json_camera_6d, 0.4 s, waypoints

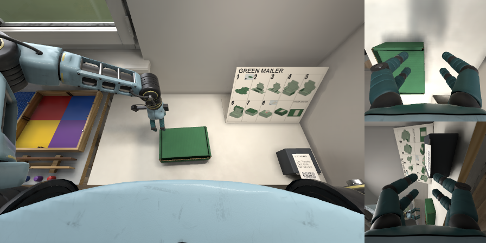R 512 284 527, -7 -83 56, -1 56 83, 29, tips 18 -22 131, 19 23 132, -19 23 131, -19 -23 131. L -102 -2 617, 1 47 88, -4 -88 47, 64, tips 19 40 131, 19 -40 131, -19 -39 131, -19 40 131. Base. Head 0 62. Camera 1473, 0 -47 -88
{"right": {"position": [0.512, 0.284, 0.527], "rotation": [0.997, -0.054, 0.050, -0.011, 0.562, 0.827], "gripper": 0.029, "thumb": [0.018, -0.022, 0.131], "index": [0.019, 0.023, 0.132], "middle": [-0.019, 0.023, 0.131], "ring": [-0.019, -0.023, 0.131]}, "left": {"position": [-0.102, -0.002, 0.617], "rotation": [-0.999, 0.041, -0.015, -0.043, -0.883, 0.468], "gripper": 0.064, "thumb": [0.019, 0.040, 0.131], "index": [0.019, -0.040, 0.131], "middle": [-0.019, -0.039, 0.131], "ring": [-0.019, 0.040, 0.131]}, "base": [0.000, 0.000, 0.000], "head": [-0.001, 1.083]}

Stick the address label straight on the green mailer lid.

{"right": {"position": [0.542, 0.291, 0.526], "rotation": [1.000, -0.003, -0.001, 0.003, 0.557, 0.830], "gripper": 0.030, "thumb": [0.019, -0.022, 0.131], "index": [0.019, 0.023, 0.132], "middle": [-0.019, 0.023, 0.131], "ring": [-0.019, -0.023, 0.131]}, "left": {"position": [-0.102, -0.001, 0.617], "rotation": [-0.999, 0.041, -0.015, -0.043, -0.883, 0.467], "gripper": 0.062, "thumb": [0.019, 0.039, 0.130], "index": [0.019, -0.040, 0.131], "middle": [-0.019, -0.039, 0.131], "ring": [-0.019, 0.039, 0.131]}, "base": [0.000, 0.000, 0.000], "head": [-0.001, 1.082]}
